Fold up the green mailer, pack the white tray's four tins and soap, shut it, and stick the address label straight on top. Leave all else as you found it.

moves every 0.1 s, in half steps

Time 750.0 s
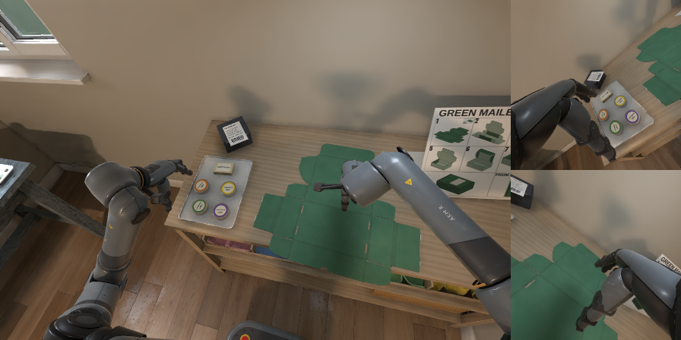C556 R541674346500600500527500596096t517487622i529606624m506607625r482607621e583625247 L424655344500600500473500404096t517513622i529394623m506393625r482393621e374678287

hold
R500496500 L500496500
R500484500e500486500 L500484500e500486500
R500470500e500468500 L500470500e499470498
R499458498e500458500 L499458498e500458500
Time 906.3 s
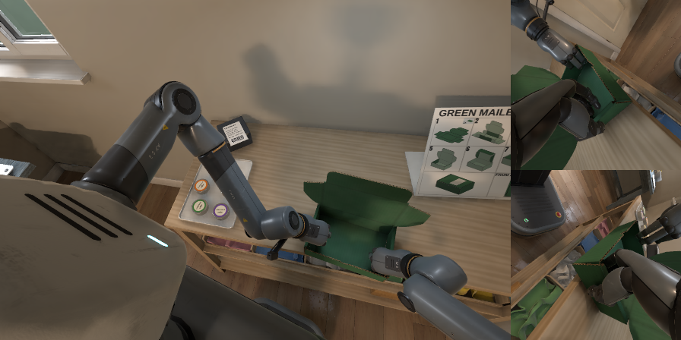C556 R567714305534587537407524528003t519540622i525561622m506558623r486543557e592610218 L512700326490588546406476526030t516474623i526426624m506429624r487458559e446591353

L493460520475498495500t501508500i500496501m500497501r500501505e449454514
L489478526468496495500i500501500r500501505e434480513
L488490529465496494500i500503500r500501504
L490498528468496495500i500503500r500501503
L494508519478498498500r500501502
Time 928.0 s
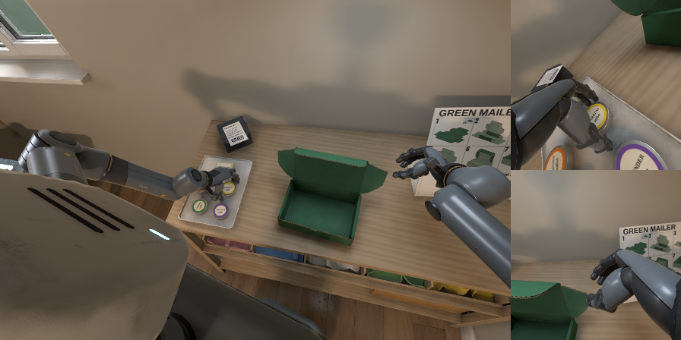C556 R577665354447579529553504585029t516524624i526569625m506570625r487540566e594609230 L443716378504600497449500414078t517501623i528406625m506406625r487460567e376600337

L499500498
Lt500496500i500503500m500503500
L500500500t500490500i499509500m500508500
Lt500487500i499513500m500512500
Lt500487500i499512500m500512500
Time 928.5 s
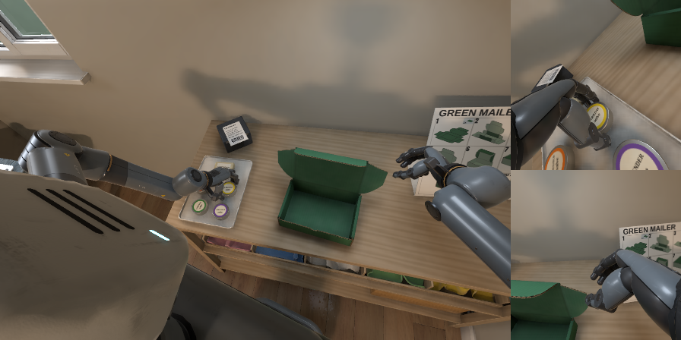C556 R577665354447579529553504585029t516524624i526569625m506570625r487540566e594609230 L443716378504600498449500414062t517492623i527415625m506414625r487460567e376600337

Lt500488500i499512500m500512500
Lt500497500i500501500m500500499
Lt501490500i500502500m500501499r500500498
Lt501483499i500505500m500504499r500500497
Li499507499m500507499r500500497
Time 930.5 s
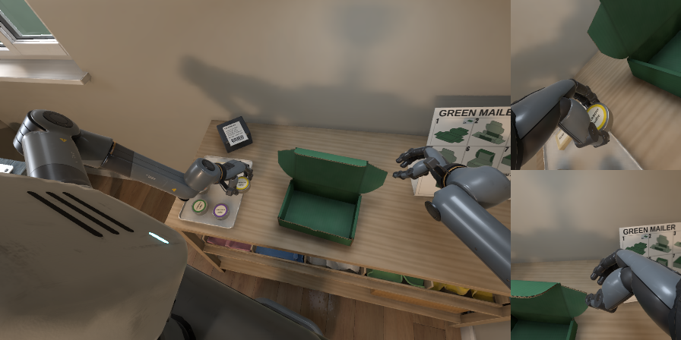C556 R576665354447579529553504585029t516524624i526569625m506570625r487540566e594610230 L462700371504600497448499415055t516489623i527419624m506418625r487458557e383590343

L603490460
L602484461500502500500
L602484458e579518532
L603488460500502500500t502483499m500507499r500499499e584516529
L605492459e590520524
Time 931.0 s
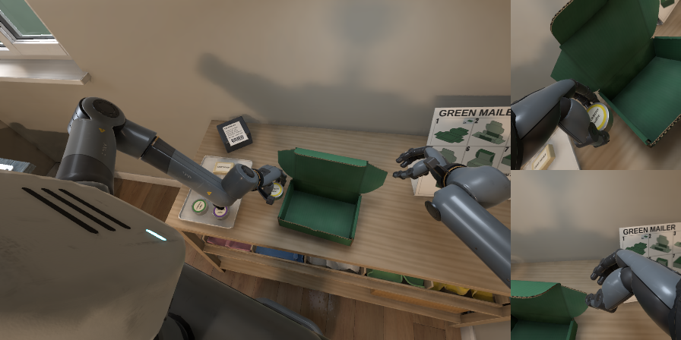C556 R576665354447579530553504585029t516524624i526569625m506570625r487540566e594609230 L491697361503600497446499416055t516489624i527419624m506417625r486458557e404595353

L602494458500502500500e591520517
L602492458501502497500e590516510
L600490457e590518503
L600486457500502500500e589516497
L602486458e595516490
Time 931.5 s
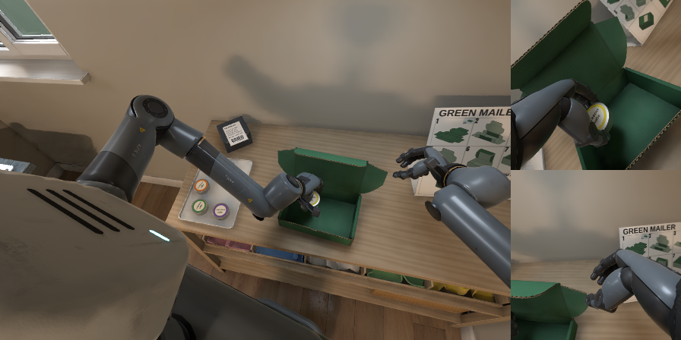C556 R577665354447579529553504585029t516524624i526569625m506570625r487540566e594609230 L519695350503600497445499416055t517489624i527419624m506417625r486457556e430600355

L601492459e591520483
L594506460e587524476
L564544472e564544472
L529580486e539558472
L507586496e521556475
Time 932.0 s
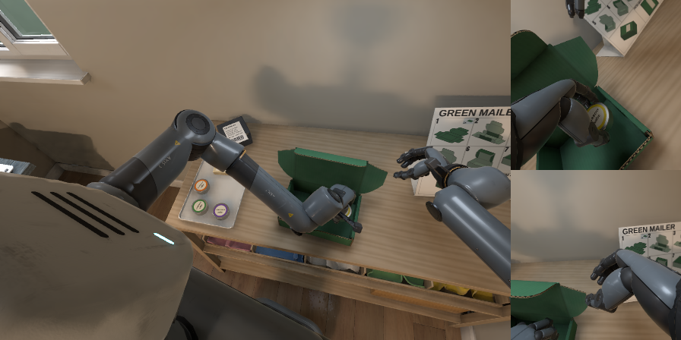C556 R577665354447579530553504585029t516524624i526569625m506570625r487540566e594610230 L540703341502600497445499417055t517489624i527418624m506417625r486457556e450610349

L497574499e509548479
L496558500e502540483
L497540499e502528487
L498520501
L498506501
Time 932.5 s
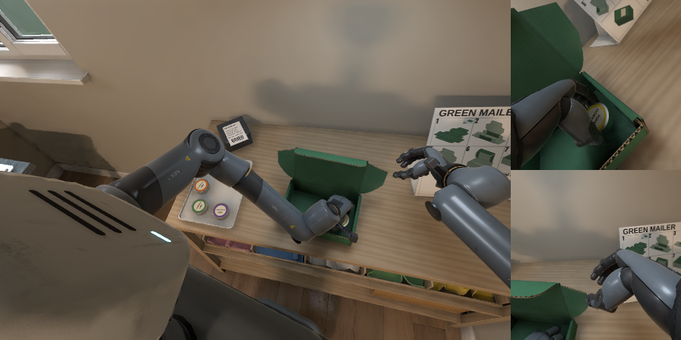C556 R577665354447579529553504585029t516524624i526569625m506570625r487540566e594610230 L540717341503600497445499417055t517489624i527419624m506417625r486457556e452619345

hold
hold
hold
L494500501
L488500504
hold
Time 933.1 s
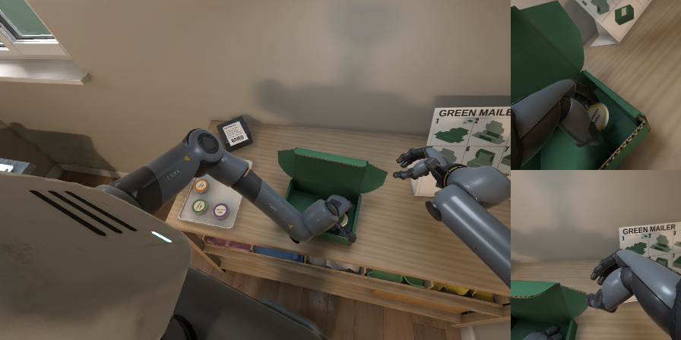C556 R577665354446579529553504585029t516524624i526569625m506570625r487540566e594610230 L539717342503600497445499417055t517489624i527418624m506417625r486457556e451619345

hold
hold
hold
Lt501491500i500504500m500504500
Lt501500500i500501500m500501500
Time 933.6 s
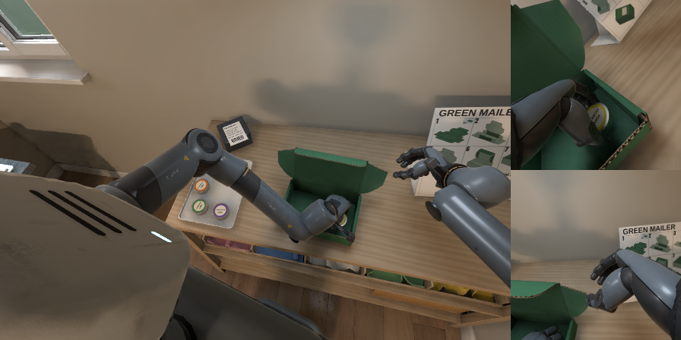C556 R577665354447579529553504585029t516524624i526569625m506570625r487540566e594609230 L538717342503600497445499417056t517490624i527418625m506417625r486457556e450619346

Lt500501500i500499500m500499500
Lt500501500i500498500m500498500
Lt500501500i500498500m500497500
Lt500502500i500497500m500497500
Lt500506500i501494500m500495500r500502504
Lt500505500r500503506
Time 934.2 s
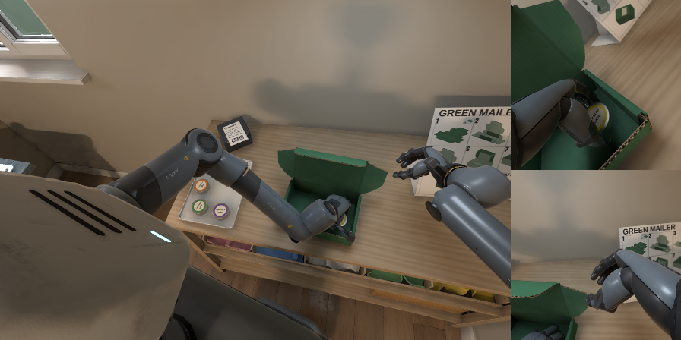C556 R577665354447579529553504585029t516524624i526569625m506570625r487540566e594609230 L538717342503600497445499417064t517494624i527413625m506413625r486457557e450619346

Lr500502507
Lr500501506
L500474500r500500504
L500430500r500500503e494454522
L488408502e480434531
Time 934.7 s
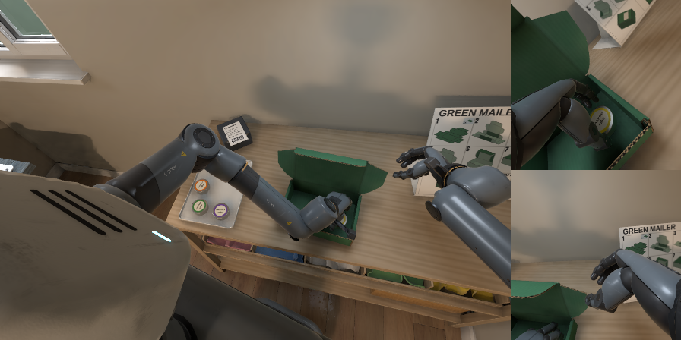C556 R577665354446579529553504585029t516524624i526569625m506570625r487540566e594610230 L538710342503600497445499417070t517497624i527410625m506410625r487460566e449614348

L465414507e461436533
L437440509500500500500e441450530
L409472513e420468525
L394496514e410480519
L390506514e408484511
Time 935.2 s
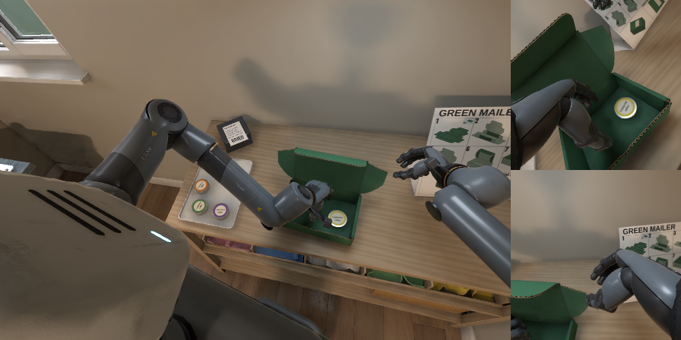C556 R577665354446579529553504585029t516524624i526569625m506570625r487540566e594610230 L520696345504600498445500417071t517497624i527410625m506410625r487460567e431602355

L389508513e404484504
L391508509e403482498
L392508506e408482491
L390508507e406482483
L391508509e407480475
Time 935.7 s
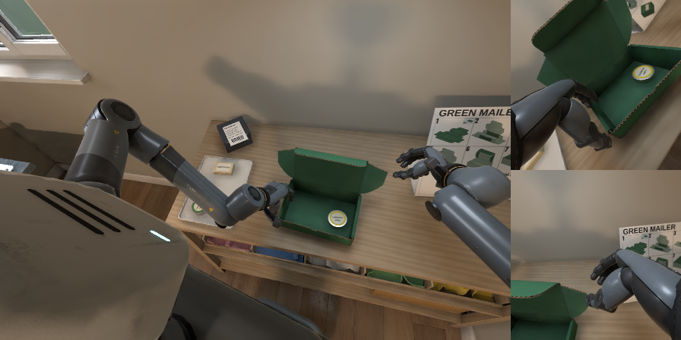C556 R577665354446579529553504585029t516524624i526569625m506570625r487540566e594609230 L490698347504600497445500417071t517497624i527410625m506410625r487460567e405597353

L391508509e404482466
L392506511e396486452
L391508514501500502500
L392508515
L391510518e419476435
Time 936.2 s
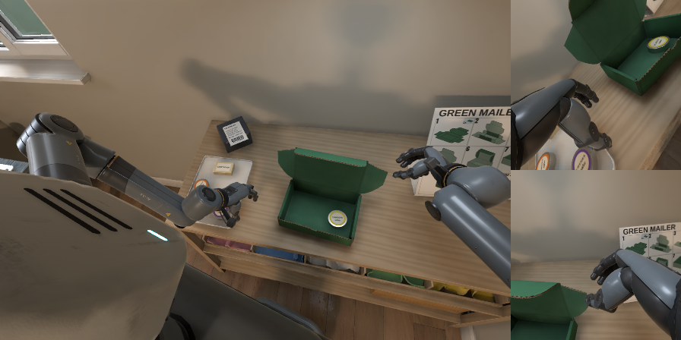C556 R577665354447579529553504585029t516524624i526569625m506570625r487540566e594609230 L460700350504600498445500417071t517497624i527410625m506410625r487460567e379592340

L393512521
L394512523498500501500
L419510519
L462506509
hold
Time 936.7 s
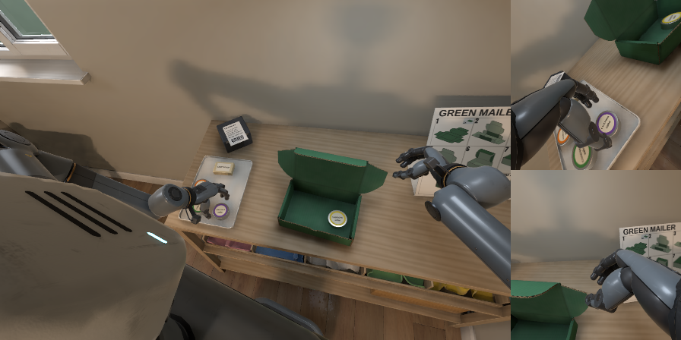C556 R576665354447579530553504585029t516524624i526569625m506570625r487540566e594609230 L437702354504600497445500417071t517497624i527410625m506410625r487460567e366586327

hold
L500500500
hold
hold
hold
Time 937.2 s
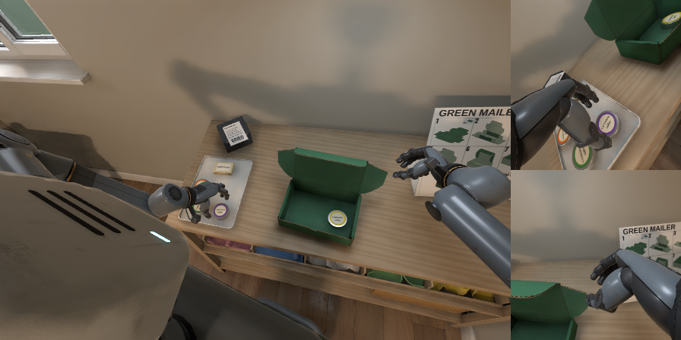C556 R577665354447579529553504585029t516524624i526569625m506570625r487540566e594609230 L437702354504600497445500417071t517497624i527410625m506410625r487460567e366586327

L502526504
L504552507
L503564505
L501558502e522542524
L499536498
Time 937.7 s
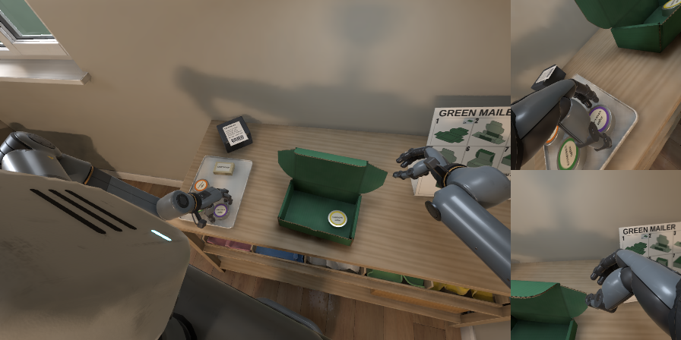C556 R577665354447579529553504585029t516524624i526569625m506570625r487540566e594610230 L438715355504600497445499417071t517497624i527410625m506410625r487460567e371595332

hold
hold
hold
hold
hold
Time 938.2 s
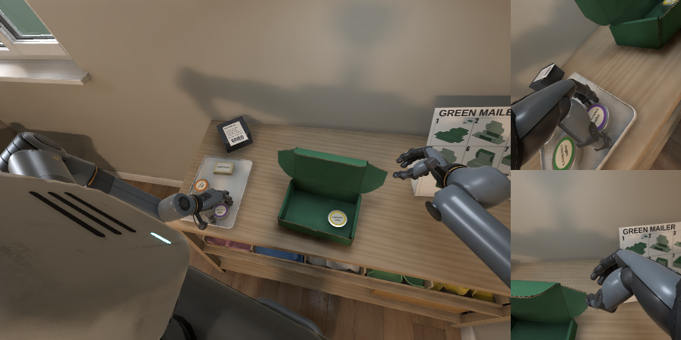C556 R577665354447579530553504585029t516524624i526569625m506570625r487540567e594610230 L438716355504600497445500417071t517497624i527410625m506410625r487460567e371596333

hold
L498498501
hold
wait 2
Lt500496500i499506500m500505500
Lt500490500i499512500m500511500
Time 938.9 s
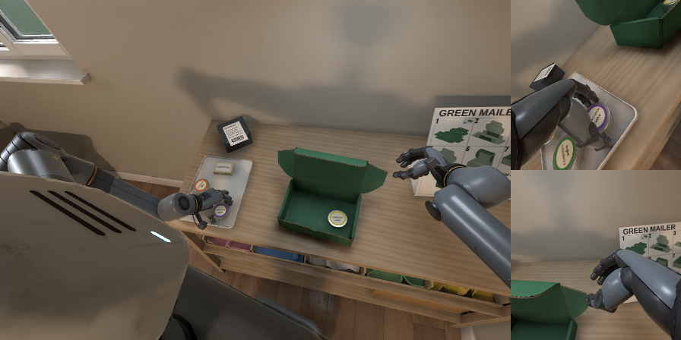C556 R577665354447579529553504585029t516524624i526569625m506570625r487540566e594610230 L437716356504600497445500417069t517496624i527412625m506411625r487460567e371596333

Lt500490500i499512500m500512500
Lt500490500i499511500m500511500
Lt500498500i500501500m500500499
Lt501491500i500502500m500501499r500500498
Lt501483499i500504499m500504498r500500497
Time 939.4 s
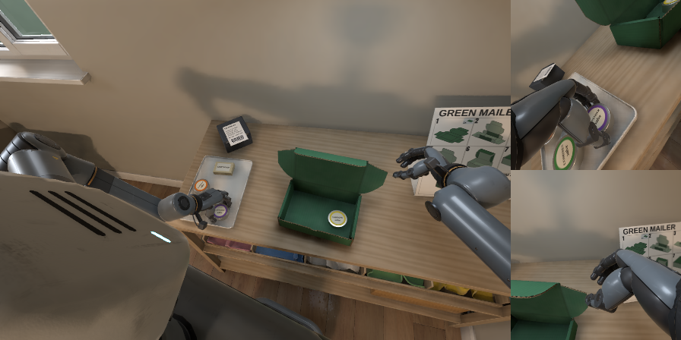C556 R577665354447579529553504585029t516524624i526569625m506570625r487540566e594610230 L437716355504600497445500417057t517492624i527419625m506418625r487460565e371596333

Li500506500m500506499r500500497
Lt501484498i499509499m500509498r500500497
Li499510499r500500497
L502482499r500500497
L503452501t501484499i499509499r500500497
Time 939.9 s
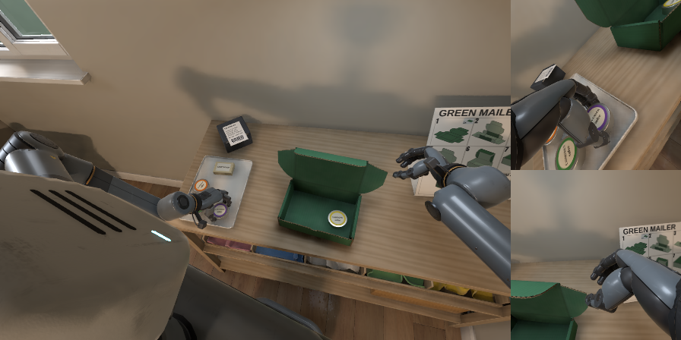C556 R577665354447579529553504585029t516524624i526569625m506570625r487540567e594610230 L438713356504600497445500417055t517491624i527420625m506419624r487460561e371595332

L511432499
L525430496m500508499r500499497
L525448496
L513476500
Lr500499499
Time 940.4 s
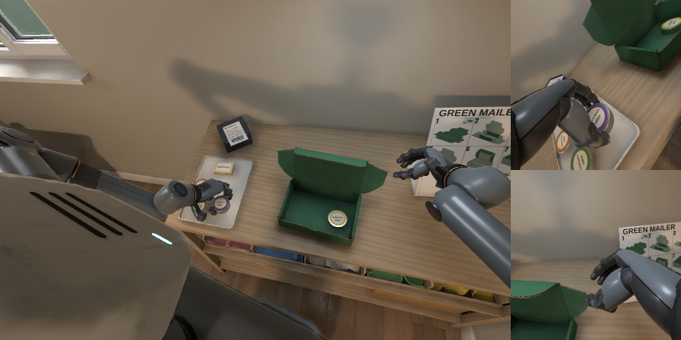C556 R577665354446579530553504585029t516524624i526569625m506570625r487540566e594610230 L442700355503600497445499417055t517491624i527420625m506419625r487459557e368586328

hold
L500500500
L525498496
L569494490e535520540
L601494489e557528560
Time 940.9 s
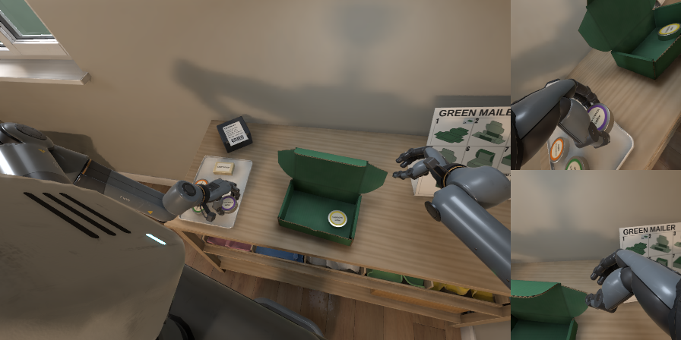C556 R576665354447579530553504585029t516524624i526569625m506570625r487540566e594609230 L452700354504600497445500417055t517491624i527420625m506419625r487458557e371588332

L610496488e567534561
L607492487e571534555
L606484486e575528550
L605482488e579522546
L605484488e585522540
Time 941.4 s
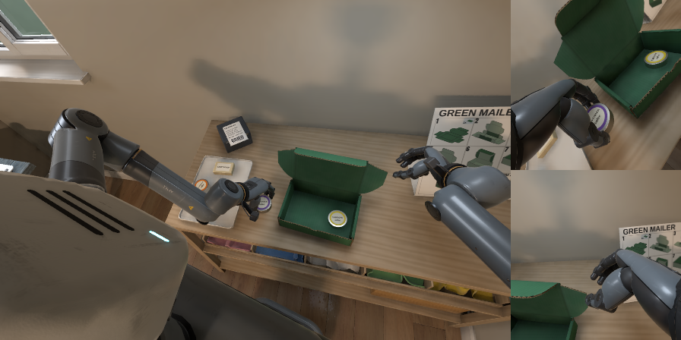C556 R577665354447579530553504585029t516524624i526569625m506570625r487540566e594609230 L481697351503600497445499417055t517491624i527420625m506419625r487458557e391597348

L606488490e587520535
L606492490e592522527
L603490489e593518520
L603484488e594514513
L604486487501500497500e588514507
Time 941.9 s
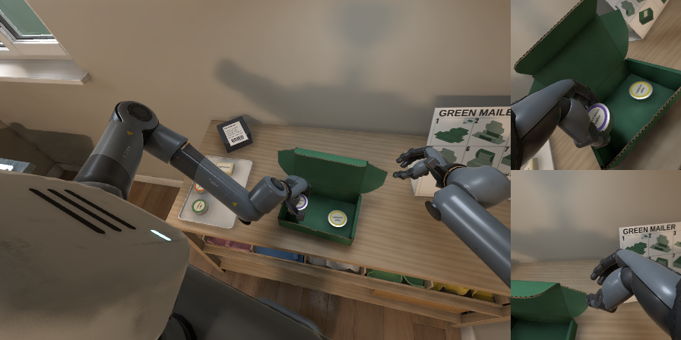C556 R577665354447579529553504585029t516524624i526569625m506570625r487540566e594609230 L510694349503600497445499417055t517491624i527420625m506419625r487458557e417602355

L603496488e590518499
L579526491
L541566496
L508586498e522560481
L496580500e514548483
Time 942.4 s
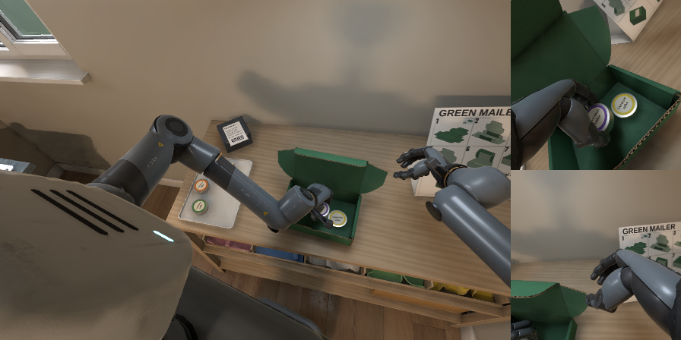C556 R577665354447579529553504585029t516524624i526569625m506570625r487540566e594609230 L524708347503600497445499417055t517491624i527420625m506419625r487458557e434612352

L496562500
L497544499
L499528498
L497512499
L497502499t502483499r500499500
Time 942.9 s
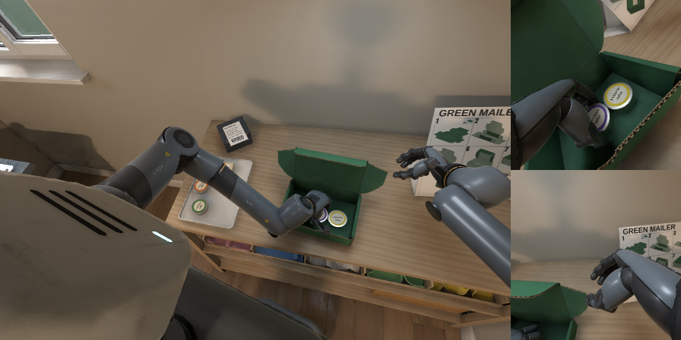C556 R577665354447579529553504585029t516524624i526569625m506570625r487540566e594609230 L524717347503600497445500417055t517491624i527420625m506419625r487458557e435619350

hold
hold
L500500500t501491500i500504500m500504500
Lt499500500i500501500m500501500r500501500
Lt500501500i500499500m500499500
Lt500501500i500498500m500498500
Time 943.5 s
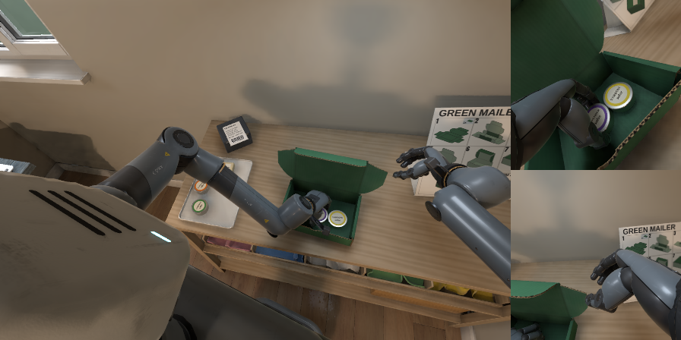C556 R577665354447579529553504585029t516524624i526569625m506570625r487540566e594609230 L524717347504600497445500417058t517493624i527419625m506418625r487458557e435619350

Lt500501500i500498500m500498500
Lt500502500i500497500m500497500
Lt500506500i501492500m500493500r500501504
Lt500504500r500501505
Lt500501500r500501505
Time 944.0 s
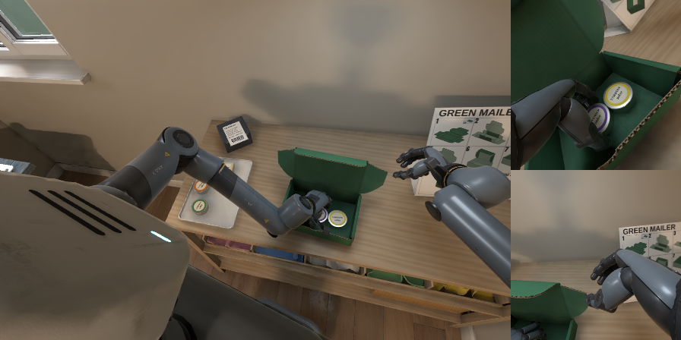C556 R577665354447579529553504585029t516524624i526569625m506570625r487540566e594609230 L524717347504600497445500417071t517498624i527410625m506411625r487459561e435619350

Li500499500r500501506
L500476500
L500434500e492454518
L488412504e479436525
L469416506r500500501
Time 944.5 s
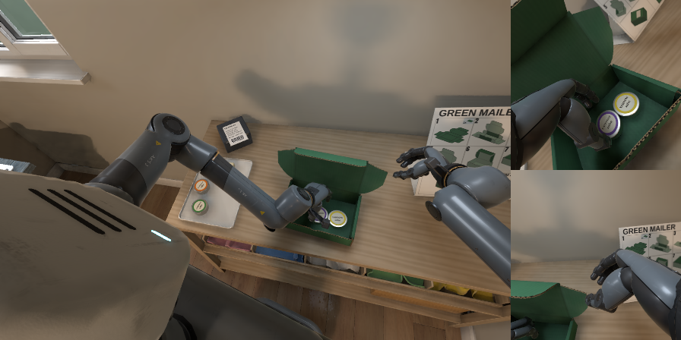C556 R577665354446579529553504585029t516524624i526569625m506570625r487540566e594609230 L522703347504600498445500417070t517497624i528410625m506410625r487460566e432611353

L443440508
L415472512501500502500e427468508
L400496513e419474501
L396506513501498502500e410478494
L396510513e413484486
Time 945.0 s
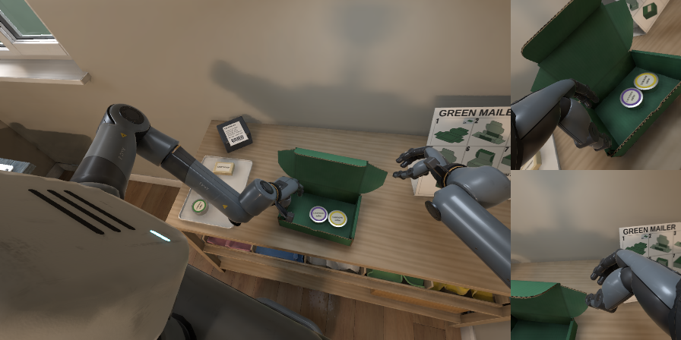C556 R577665354447579529553504585029t516524624i526569625m506570625r487540566e594609230 L497698350503600499445501416070t517497624i528410625m506410625r487460567e411602354

L397512512e414482481
L398512514501500502500e416480475
L397512515501498502500e419480469
L396512513e421476463
L396512513499498503500
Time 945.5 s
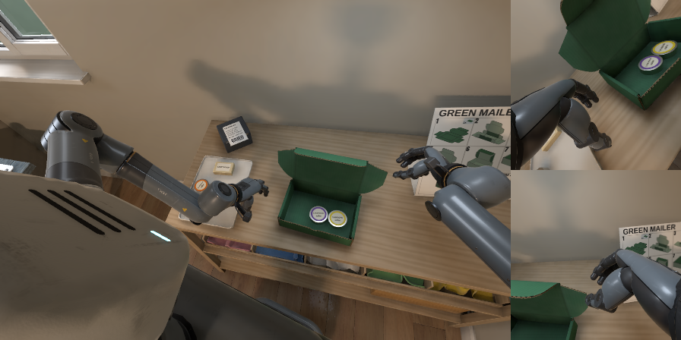C556 R577665354447579529553504585029t516524624i526569625m506570625r487540566e594609230 L469701354502600499447501416070t517497624i528410625m506410625r487460567e388596346

L397510512
L397506512501500502500
L397504515501500502500
L397504515499498503500e451460452
L397504515
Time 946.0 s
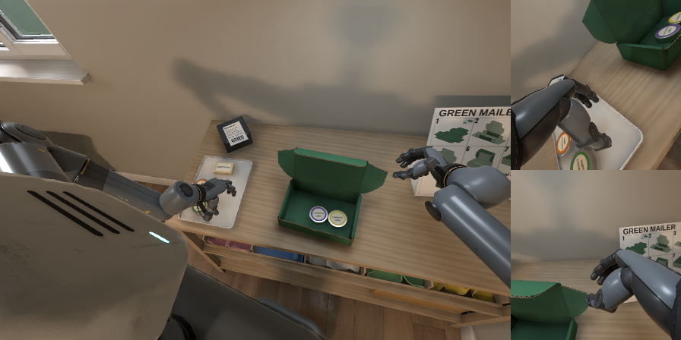C556 R576665354446579529553504585029t516524624i526569625m506570625r487540566e594609230 L441702357501600500447500415070t517497624i528410625m506410625r487460567e371588332

L397502515
L397502515501498502500
L397502515499498503500
L419500510499498503500
L462500505
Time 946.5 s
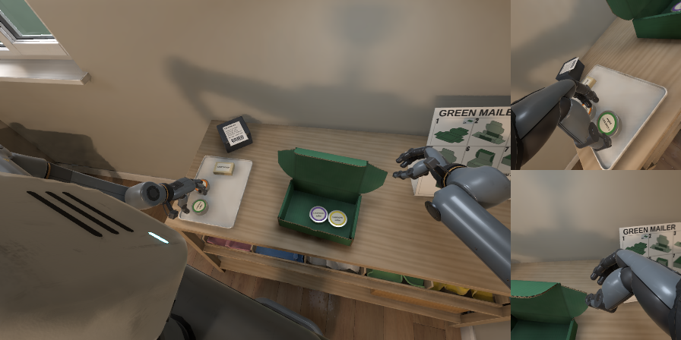C556 R576665354447579530553504585029t516524624i526569625m506570625r487540566e594609230 L416702360499600500449500414070t517497624i528410625m506410625r487460567e362580319

hold
L503500501
hold
L503514501
L505540504
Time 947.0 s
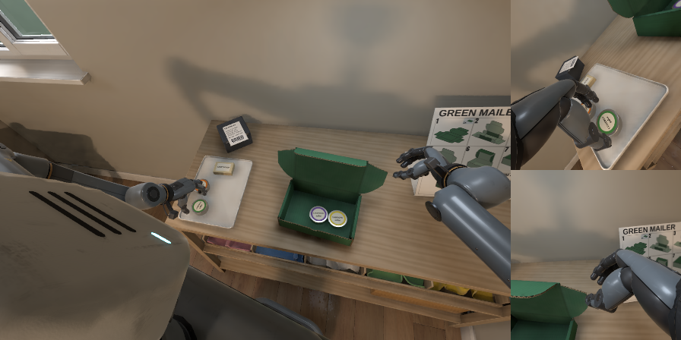C556 R577665354447579530553504585029t516524624i526569625m506570625r487540566e594609230 L417705361500600500449500414070t517497624i528410625m506410625r487460567e363580320

L505558504
L504564503e524548539
L501548502
L501520502
hold
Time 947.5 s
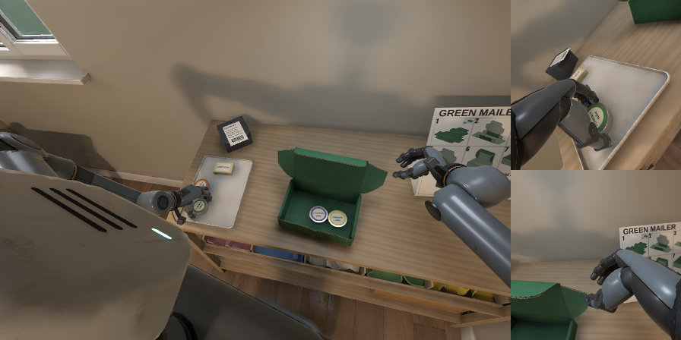C556 R577665354447579529553504585029t516524624i526569625m506570625r487540566e594609230 L417716362500600500449500414070t517497624i528410625m506410625r487460567e367590328

hold
hold
L500500500
Lt500498500i500502500m500503500
Lt500492500i499508500m500508500
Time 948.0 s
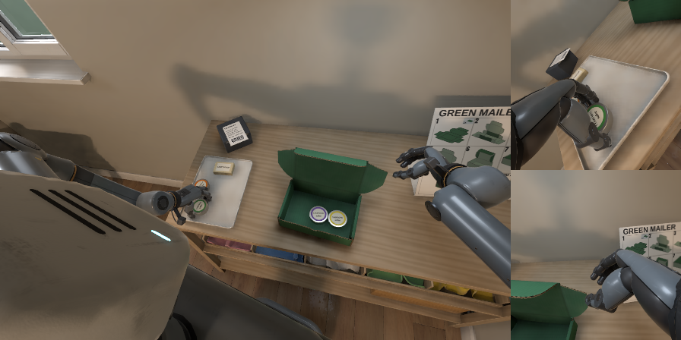C556 R577665354447579529553504585029t516524624i526569625m506570625r487540566e594610230 L417716361499600500449500414068t517496624i527411625m506412625r487460567e367590328

Lt500489500i499511500m500512500
Lt500489500i499511500m500512500
Lt500501500i500499500m500501500
Lt500494500i500499500m500502499r500500499
Lt501487499i500503499m500504498r500500497
Lt501483498i500507499m500507498
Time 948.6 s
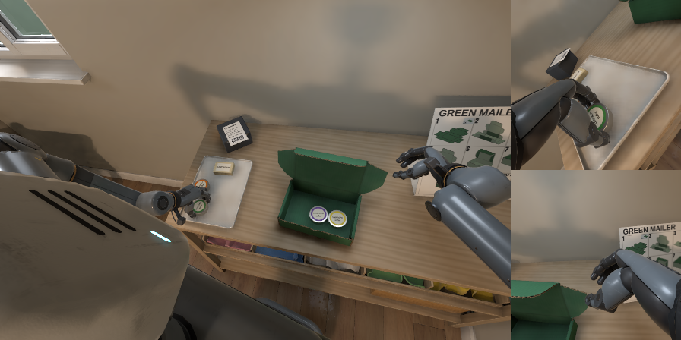C556 R577665354447579529553504585029t516524624i526569625m506570625r487540566e594610230 L417716361499600500449500414056t517490624i527418625m506417625r487460565e367590328

Lt501485499r500500497
Lt501484498i499509499m500511498r500500497
L500494500r500500497
L502468499r500500497
L504438500r500500497
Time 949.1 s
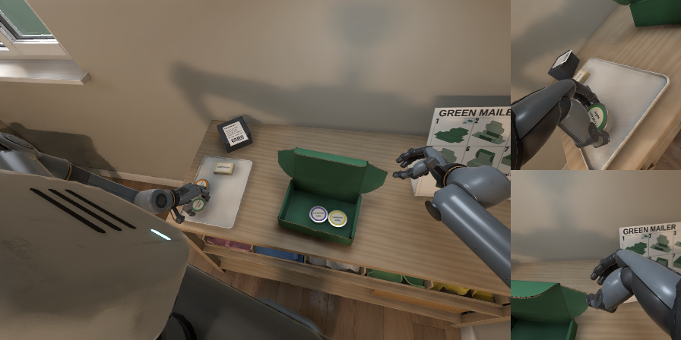C556 R577665354447579529553504585029t516524624i526569625m506570625r487540566e594610230 L417712361499600500449499414055t517490623i527419624m506418625r487460560e366588326

L518428499
L530436497i499507500m500509499r500499498
L523462497
hold
L500500500r500499499
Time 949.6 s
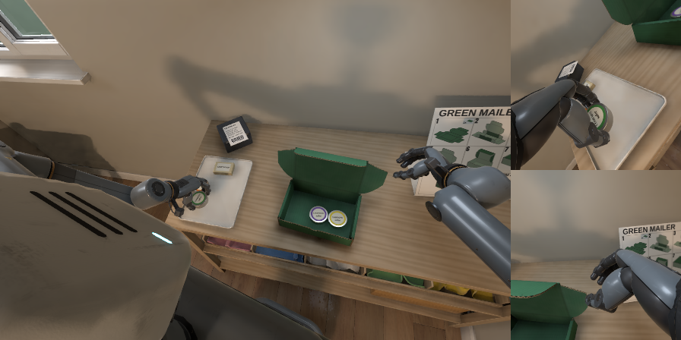C556 R577665354446579529553504585029t516524624i526569625m506570625r487540566e594610230 L422700361499600500449499414055t517490623i527419625m506418625r487459558e363580320

hold
L506498499
L545498494499502498500
L585498488501504497500
L603498488502504499500e536528553
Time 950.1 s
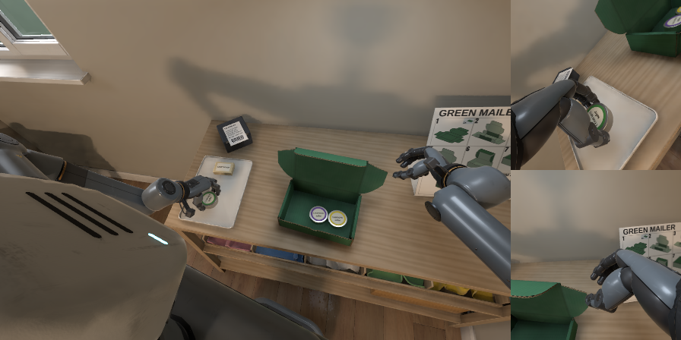C556 R576665354447579530553504585029t516524624i526569625m506570625r487540566e594609230 L434700359501600500447500415055t517490623i527419625m506418625r487458557e365583324

L604500487502504499500
L603500488502504499500
L602500488
L603496489500504500500
L603494489e573528554
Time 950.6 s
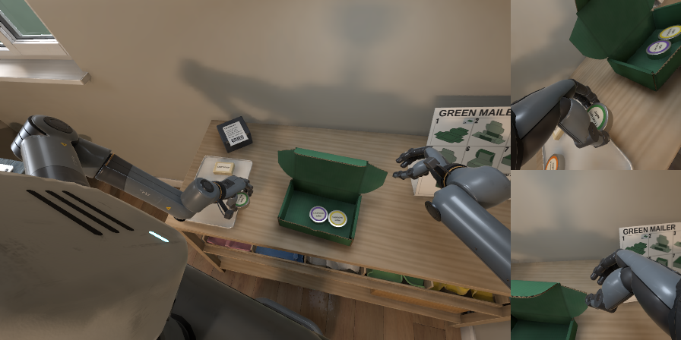C556 R577665354447579529553504585029t516524624i526569625m506570625r487540566e594609230 L462700356500600500444500417055t517490623i527419625m506418625r487458557e379592340

L603484489502502499500e574520549
L603476489502502499500e573512542
L601478489500504500500e579514537
L601484489e586516533
L601486489e585518527
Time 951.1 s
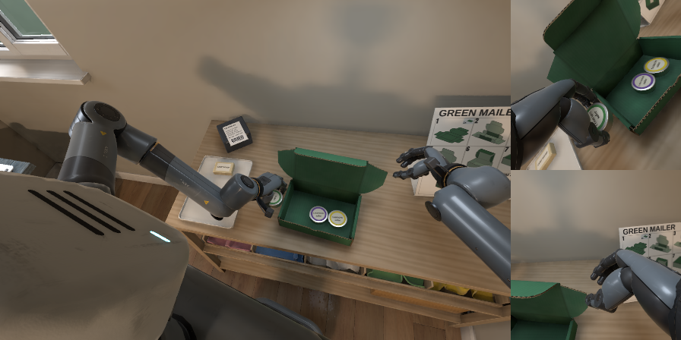C556 R577665354447579530553504585029t516524624i526569625m506570625r487540566e594609230 L490696354500600500442500418055t517490623i527419625m506418625r487458557e401597352

L601486489500502500500e587512521
L599494490e587518514
L589510488500502500500e583522507
L549548494e554538498
L507580501e522556490
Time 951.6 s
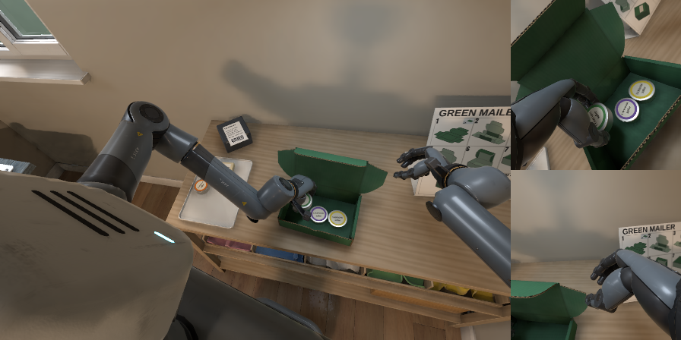C556 R577665354446579530553504585029t516524624i526569625m506570625r487540566e594609230 L511702352499600500441499419055t517490623i527419625m506418625r487458557e422603355

L488584502t500483499m500510498r500499499e505554488
L489566504
L494548501
L497536499
L497518499
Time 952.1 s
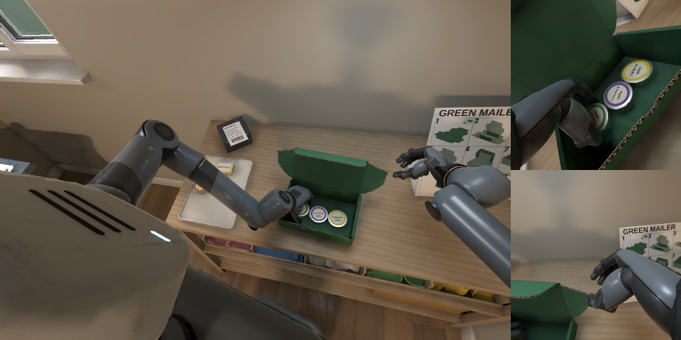C556 R577665354447579529553504585029t516524624i526569625m506570625r487540566e594609230 L509717352499600500441500419055t516490624i527419625m506418625r486457556e424615352

L497504499
hold
hold
Lt501487499i500506500m500507499
L500500500t500496500i500502500m500503500
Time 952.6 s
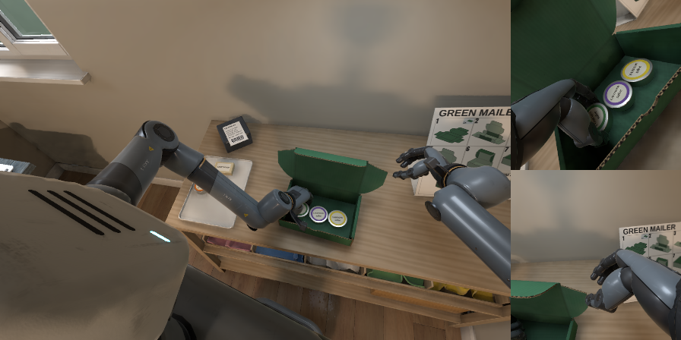C556 R577665354447579529553504585029t516524624i526569625m506570625r487540566e594609230 L509717352500600500441500419055t516490624i527419625m506418625r486457556e424615352

Lt500501500i500499500m500499500
Lt500501500i500499500m500499500
Lt500501500i500498500m500498500
Lt500502500i500498500m500498500
Lt500505500i501493500m500494500r500501502
Lt501506500r500501505
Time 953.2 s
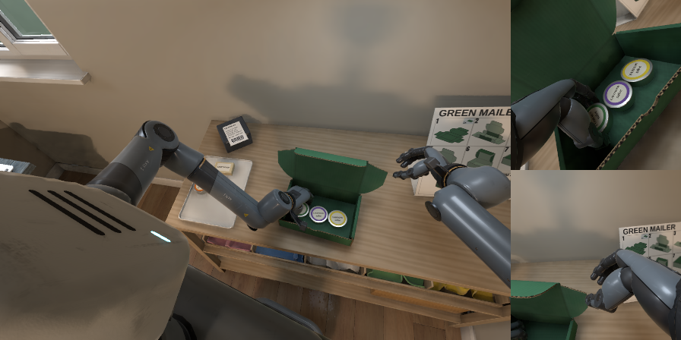C556 R577665354447579529553504585029t516524624i526569625m506570625r487540566e594609230 L509717352500600500441500419066t516495624i527413625m506412625r487458557e424615352

Lt501503500r500501506
Lr500501505
L500492500r500501505
L500456500r500501504e494468510
L496416502r500501503e482440517
